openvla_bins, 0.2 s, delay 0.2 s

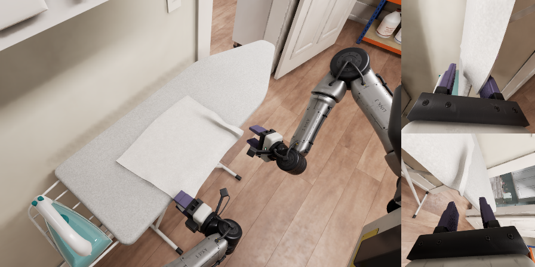R 192 5 901, -52 -48 71, 6 -85 -53, 44. L -60 212 785, -78 -47 42, 5 62 78, 48. Base. Camera 1640, 2 -58 -81

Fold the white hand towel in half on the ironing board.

126 130 133 144 119 113 120 128 128 128 128 128 128 129 128 128 128
